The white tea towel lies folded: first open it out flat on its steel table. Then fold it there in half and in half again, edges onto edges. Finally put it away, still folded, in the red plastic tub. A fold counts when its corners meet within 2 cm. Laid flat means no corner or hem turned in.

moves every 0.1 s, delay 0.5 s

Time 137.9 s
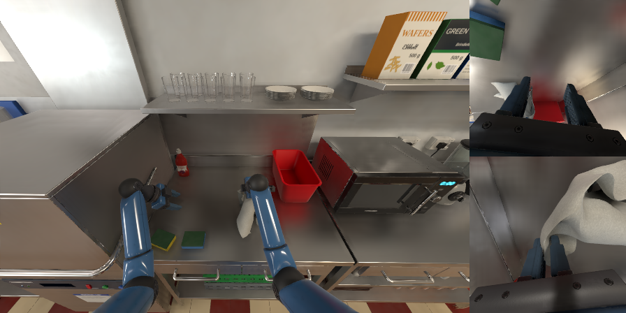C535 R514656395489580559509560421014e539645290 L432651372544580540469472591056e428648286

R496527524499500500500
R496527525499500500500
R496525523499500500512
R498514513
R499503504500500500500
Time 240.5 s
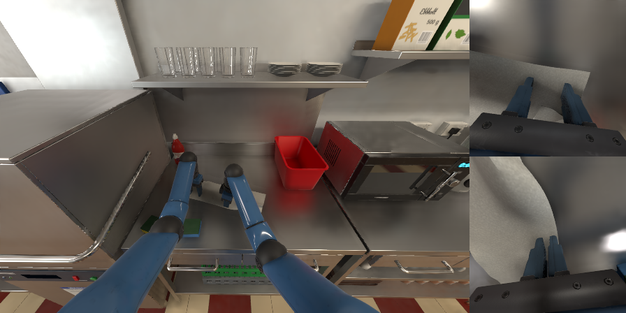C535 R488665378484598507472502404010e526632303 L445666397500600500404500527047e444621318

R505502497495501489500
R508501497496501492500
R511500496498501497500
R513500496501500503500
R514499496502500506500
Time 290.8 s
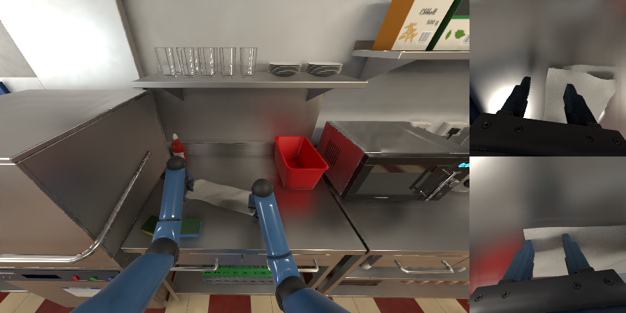C535 R527665369505596527401501516047e540649286 L438658390499599515534486593055e441633309

L505492520500499500500
hold
L500500501
hold
hold
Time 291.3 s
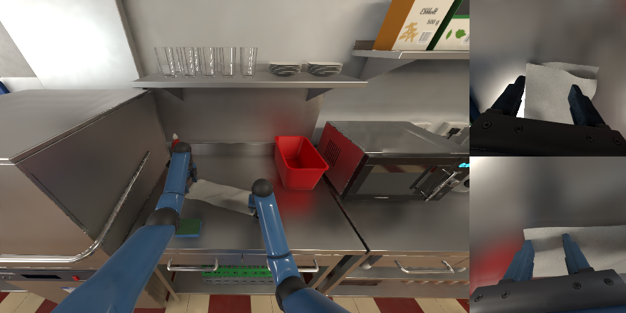C535 R527665369505596527401501516047e540649286 L440653401500600500532500595071e442612323

L520501494
L540502488500499500500
L548502485
L547501485500499500500
L545503486500499500500
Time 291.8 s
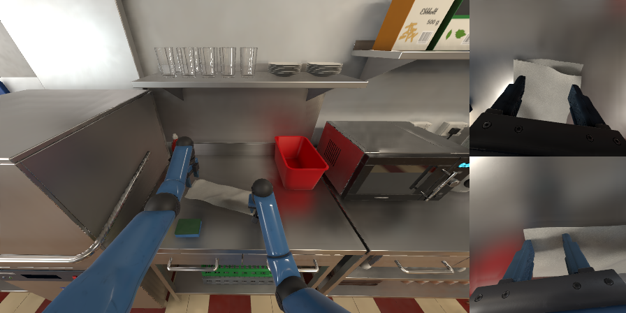C535 R527665369505596527401501516047e541649286 L441651407500600500531500595071e443603327

L544504486500499500500
L543506486
L542509486
L541511486
L539511487
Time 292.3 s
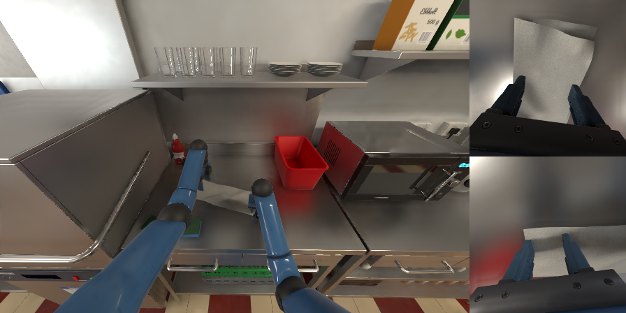C535 R526665369505596527401500516047e540649286 L460652400500600500530500596071e452612323

L530512490
L520515493
L510517497
L501517500
L489511504
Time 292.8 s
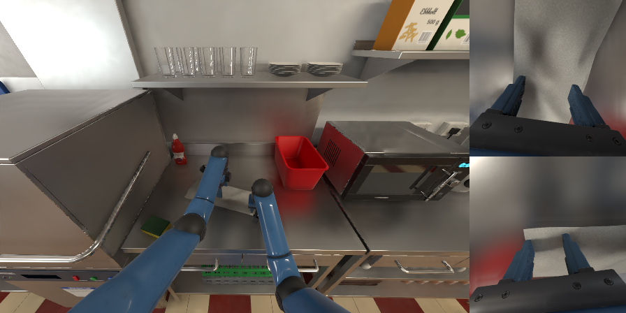C535 R526665369505596527401501516047e540649286 L484656392500600500529500596071e464618318

L479504507
L476501509
L475500509
L475500509
L475500509
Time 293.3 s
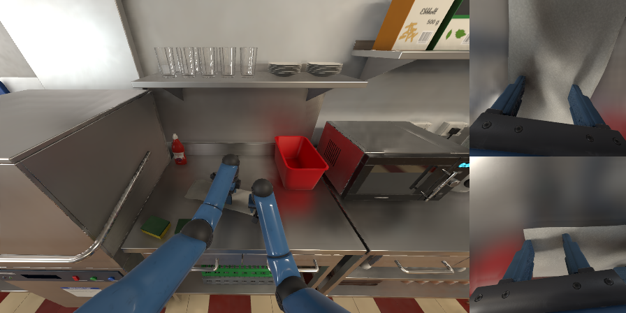C535 R526665369505596527401501516047e540649286 L494665389500600500529500596071e468620315

L475500509
L475500509
L475500508
L476500508
L477500508
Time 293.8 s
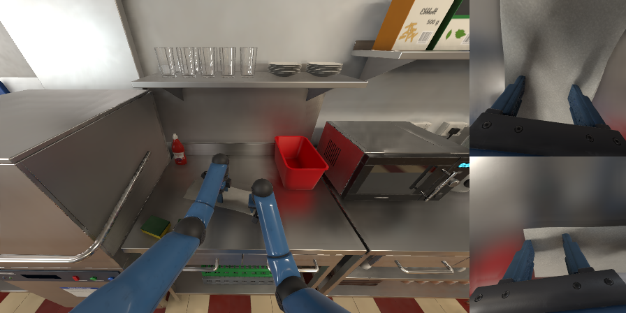C535 R527665369505596527401500516047e540649286 L481666394501600500529500596071e462619317

L478500508
L479500507
L479500507
L480500507
L480500507
